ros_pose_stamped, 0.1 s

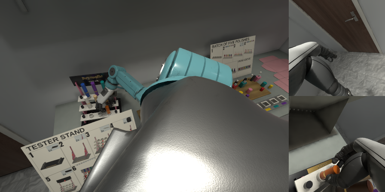R 394 -425 124, 5 1 -100, 51 86 4, 29, tips 15 24 124, 21 69 125, 4 69 125. L 443 235 552, 0 0 -100, -100 0 0, 96, tips 15 12 123, 21 -106 124, 4 -106 125. Base. Head -71 50. Camera 47 -73 750, 21 -61 -76, -95 -32 0
right_pose: {position: {x: 0.3938, y: -0.4251, z: 0.1236}, orientation: {x: 0.262, y: 0.965, z: 0.013, w: 0.021}}
right_gripper: {position: 0.0293}
right_thumb: {thumb_x: 0.0154, thumb_y: 0.0243, thumb_z: 0.1244}
right_index: {index_x: 0.0213, index_y: 0.0687, index_z: 0.1251}
right_middle: {middle_x: 0.0038, middle_y: 0.0686, middle_z: 0.1253}
left_pose: {position: {x: 0.4430, y: 0.2354, z: 0.5517}, orientation: {x: 0.707, y: -0.707, z: 0.000, w: 0.000}}
left_gripper: {position: 0.0960}
left_thumb: {thumb_x: 0.0152, thumb_y: 0.0120, thumb_z: 0.1231}
left_index: {index_x: 0.0212, index_y: -0.1057, index_z: 0.1242}
left_middle: {middle_x: 0.0041, middle_y: -0.1062, middle_z: 0.1253}
base: {forward: 0.0000, left: 0.0000, turn_left: 0.000}
head: {pan: -1.240, tilt: 0.864}

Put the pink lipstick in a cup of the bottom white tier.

right_pose: {position: {x: 0.3931, y: -0.4264, z: 0.1346}, orientation: {x: 0.262, y: 0.965, z: 0.013, w: 0.021}}
right_gripper: {position: 0.0295}
right_thumb: {thumb_x: 0.0154, thumb_y: 0.0248, thumb_z: 0.1244}
right_index: {index_x: 0.0213, index_y: 0.0689, index_z: 0.1251}
right_middle: {middle_x: 0.0039, middle_y: 0.0688, middle_z: 0.1253}
left_pose: {position: {x: 0.4428, y: 0.2353, z: 0.5515}, orientation: {x: 0.707, y: -0.707, z: 0.000, w: 0.000}}
base: {forward: 0.0000, left: -0.0001, turn_left: 0.000}
